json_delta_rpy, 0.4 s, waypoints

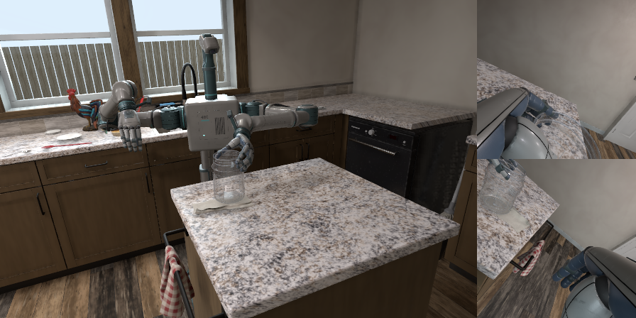R 431 -290 1090, -1 -1 -100, 97 26 -1, 60, tips 15 10 122, 21 85 123, 4 85 123, -13 85 119, -28 87 105. L 615 47 1069, 59 -69 -41, -76 -65 0, 87, tips 16 10 122, 21 -92 122, 5 -92 123, -12 -97 120, -28 -89 104. Camera 1553 8 1413, -94 7 -34, 9 99 -5

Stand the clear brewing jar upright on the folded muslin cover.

{"right": {"position": {"x": 0.0, "y": 0.0, "z": 0.3}, "grip": 0.65, "thumb": {"thumb_x": 0.1, "thumb_y": 0.1, "thumb_z": 0.0}, "index": {"index_x": 0.0, "index_y": 0.1, "index_z": 0.0}, "middle": {"middle_x": -0.1, "middle_y": 0.1, "middle_z": -0.1}, "ring": {"ring_x": -0.3, "ring_y": -0.2, "ring_z": 0.5}, "little": {"little_x": 0.4, "little_y": -0.5, "little_z": -0.2}}, "left": {"position": {"x": 22.8, "y": -25.1, "z": 14.8}, "rotation": {"roll": 0.1, "pitch": 0.0, "yaw": 0.1}, "grip": 0.78, "thumb": {"thumb_x": -0.5, "thumb_y": -40.2, "thumb_z": 0.0}, "index": {"index_x": 0.0, "index_y": 20.3, "index_z": 1.6}, "middle": {"middle_x": 0.0, "middle_y": 13.3, "middle_z": -2.1}, "ring": {"ring_x": 0.5, "ring_y": 4.8, "ring_z": 1.0}, "little": {"little_x": 0.1, "little_y": -2.9, "little_z": -0.9}}}
